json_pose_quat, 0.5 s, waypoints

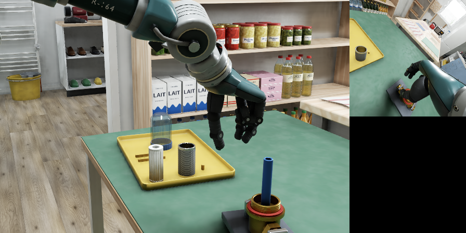R 374 -575 165, 4 1 -100, 100 -1 4, 39, tips 15 20 124, 24 74 125, 6 74 125, -10 41 63, -22 40 57. Base. Camera -122 -1050 411, 59 75 -29, 79 -62 0
{"arm": {"position": [0.374, -0.575, 0.165], "rotation": [0.010, 0.710, 0.704, 0.019], "gripper": 0.039, "thumb": [0.015, 0.020, 0.124], "index": [0.024, 0.074, 0.125], "middle": [0.006, 0.074, 0.125], "ring": [-0.010, 0.041, 0.063], "little": [-0.022, 0.040, 0.057]}, "base": [0.000, 0.000, 0.000]}

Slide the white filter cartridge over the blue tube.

{"arm": {"position": [0.368, -0.381, 0.123], "rotation": [0.002, 0.461, 0.887, 0.002], "gripper": 0.049, "thumb": [0.015, 0.014, 0.124], "index": [0.024, 0.079, 0.125], "middle": [0.006, 0.079, 0.125], "ring": [-0.010, 0.041, 0.066], "little": [-0.022, 0.040, 0.059]}}
